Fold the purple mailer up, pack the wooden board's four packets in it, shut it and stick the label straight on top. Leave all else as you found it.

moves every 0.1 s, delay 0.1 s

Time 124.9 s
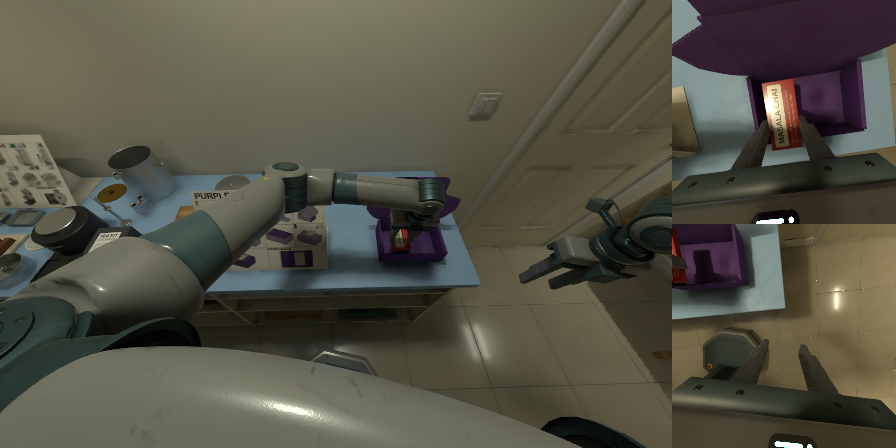C554 R624634305501600507598500479056e665564226 L555666356500598518600500499053e470592344 E512554

hold
hold
hold
hold
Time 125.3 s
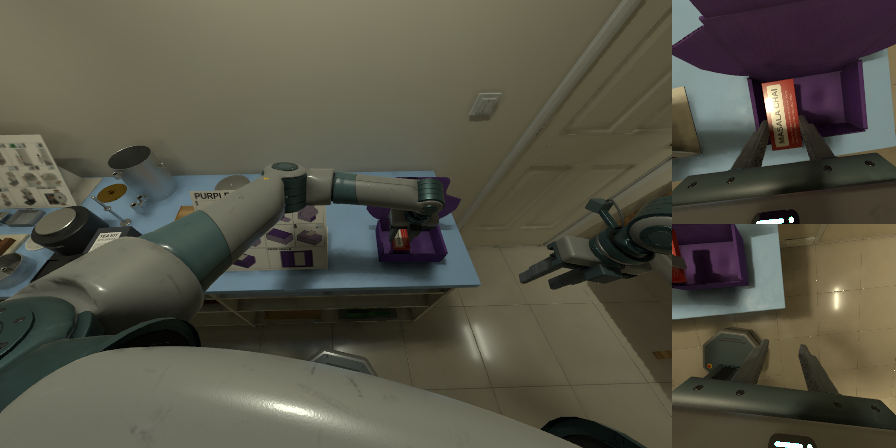C554 R624634305501600507598500479056e665564226 L555666356500598518600500499053e470592344 E512554

L500509506
L502521512
L501532513
L501536509
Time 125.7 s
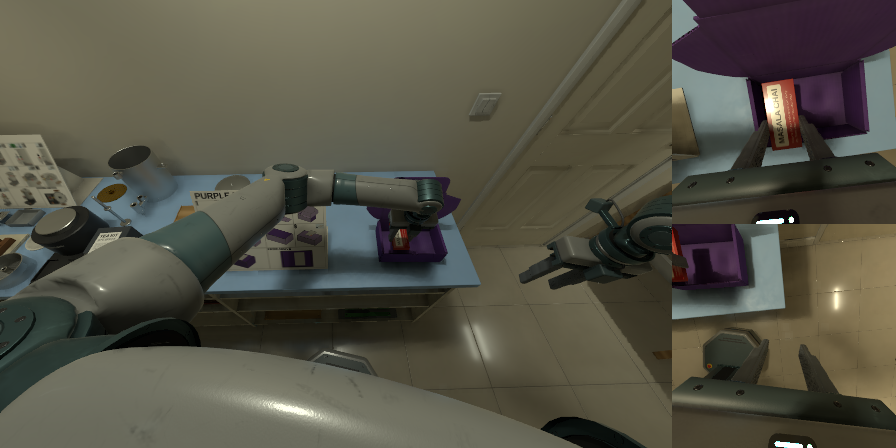C554 R624634305501600507598500479056e665564227 L555669358500598517600500499053e470593343 E512554

L499538504
L499538502e508516489
L499533500
L499526499
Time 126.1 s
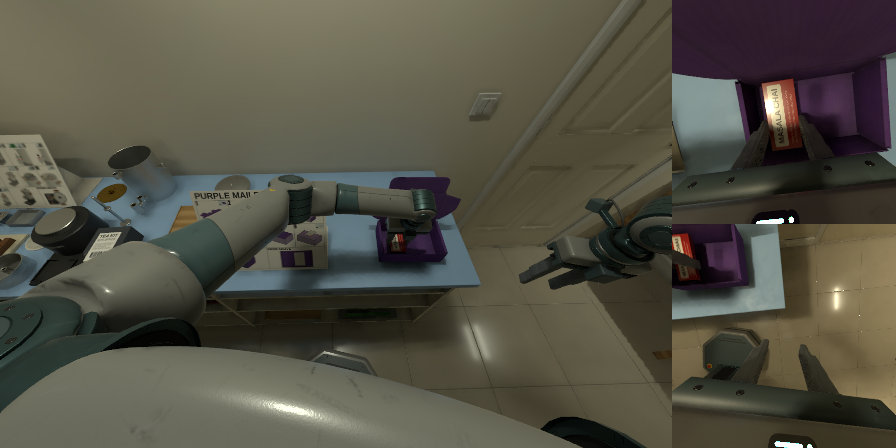C554 R624634305501600507598500479056e665564226 L556681360500599517600500500053e472599340 E512554

L499516499
L499510499500500500514
hold
hold
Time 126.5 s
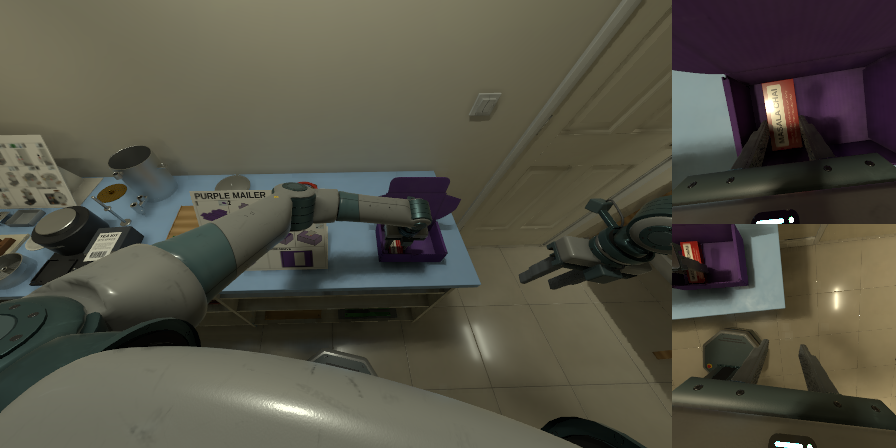C554 R624634305501600507598500479056e665564226 L556689361500598517600500499064e473602338 E512554

hold
hold
hold
L497476497
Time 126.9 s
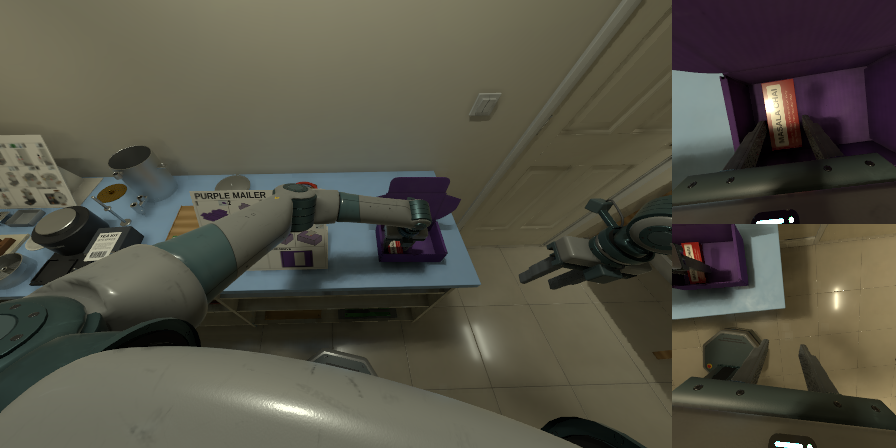C554 R624634305501600507598500479056e665564226 L556689361500598517600500499067e474602337 E512554

L495453495
L488436493e482472521
L479434491e476471522
L468437489498500500500e468472522
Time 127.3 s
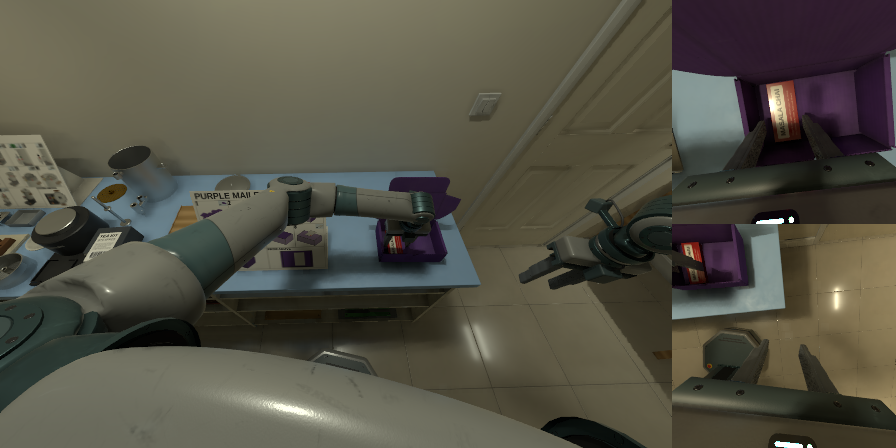C554 R624634305501600507598500479056e665564226 L554678359500598518600500499067e470598341 E512554

L459441487496500500500e461475520
L450448484494499500500e454479517
L443454482494500501500e448482514
L438460481494500501500e445484511
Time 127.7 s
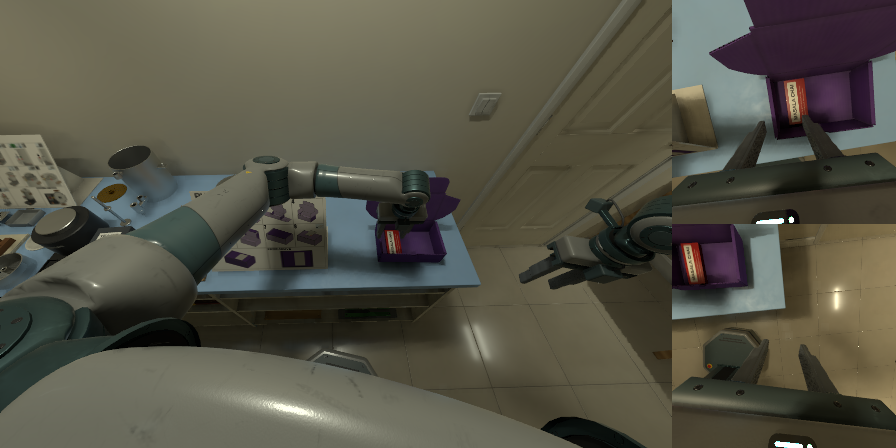C554 R624634305501600507598500479056e665564226 L543659356501599515600499499067e457589348 E512554

L436464480493500501500
L434467481493500501500
L433469482493500501500
L431472483493500501500
